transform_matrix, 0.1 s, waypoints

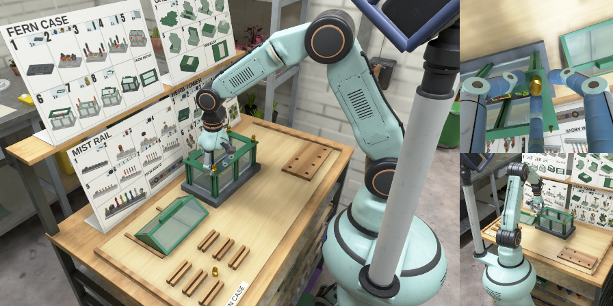R 478 103 163, 0 0 -100, 76 66 0, 34, tips 0 -25 147, 22 12 146, -22 12 147. Base. Camera -25 793 810, 44 -69 -57, -84 -54 0
matrix: -0.656 0.755 0.001 0.478 0.755 0.656 0.000 0.103 -0.001 0.001 -1.000 0.163; gripper: 0.034; thumb: 0.000 -0.025 0.147; index: 0.022 0.012 0.146; middle: -0.022 0.012 0.147
base: 0.000 0.000 0.000

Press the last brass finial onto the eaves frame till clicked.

matrix: -0.656 0.755 0.001 0.467 0.755 0.656 0.000 0.120 -0.001 0.001 -1.000 0.203; gripper: 0.036; thumb: 0.000 -0.026 0.147; index: 0.023 0.013 0.147; middle: -0.023 0.013 0.147
